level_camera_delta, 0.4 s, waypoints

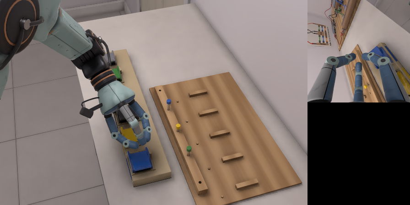R -32 662 506, 52 56 -64, -18 81 56, 18, tips 0 -17 147, 15 9 147, -15 9 147. Base. Camera 794, 0 73 69, 100 0 0

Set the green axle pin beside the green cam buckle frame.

R517500492528537512499t500500500i500500500m500500500 B500500500
